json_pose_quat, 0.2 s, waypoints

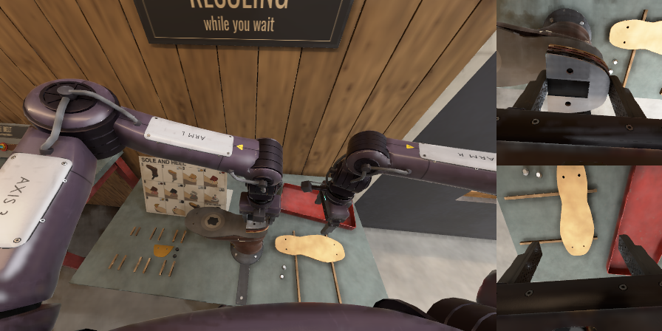R 366 -270 284, 0 0 -100, 99 -17 0, 95. L 367 -58 288, 0 0 -100, -18 -98 0, 71. Base. Camera 135 -9 801, 68 -5 -74, -7 -100 0
{"right": {"position": [0.366, -0.270, 0.284], "rotation": [0.001, -0.765, -0.645, 0.000], "gripper": 0.095}, "left": {"position": [0.367, -0.058, 0.288], "rotation": [0.001, -0.996, 0.091, 0.001], "gripper": 0.071}, "base": [0.000, 0.000, 0.000]}

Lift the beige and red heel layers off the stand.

{"left": {"position": [0.372, -0.033, 0.294], "rotation": [0.001, -0.996, 0.092, 0.000], "gripper": 0.061}}
